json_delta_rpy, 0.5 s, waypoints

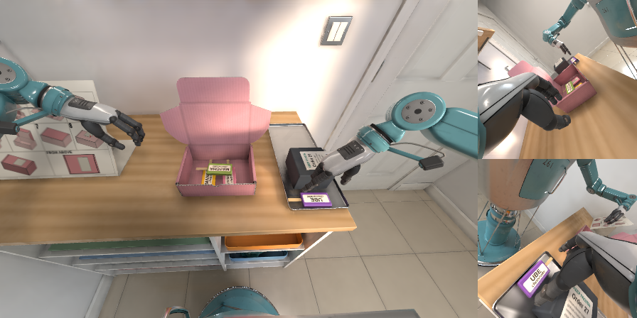R 389 -241 93, 0 0 -100, -16 99 0, 71, tips 15 -12 123, 15 104 124, 6 44 74. L 502 282 162, 2 -25 -97, -7 96 -26, 36, tips 15 -21 124, 21 -72 125, 4 -73 125. Base. Camera 166 -3 452, 67 -3 -74, -4 -100 0

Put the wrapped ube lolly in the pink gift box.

{"right": {"position": {"x": -2.8, "y": -3.8, "z": -74.2}, "rotation": {"roll": 0.7, "pitch": -3.8, "yaw": 1.7}, "grip": 0.73, "thumb": {"thumb_x": 0.1, "thumb_y": 0.1, "thumb_z": 0.1}, "index": {"index_x": 0.1, "index_y": 1.2, "index_z": -0.1}, "middle": {"middle_x": -0.2, "middle_y": -0.1, "middle_z": 0.0}}, "left": {"position": {"x": 0.0, "y": -0.1, "z": 0.0}, "thumb": {"thumb_x": 0.2, "thumb_y": 0.5, "thumb_z": 0.1}, "index": {"index_x": 0.0, "index_y": -0.1, "index_z": 0.0}, "middle": {"middle_x": -0.4, "middle_y": -0.2, "middle_z": 0.4}}}
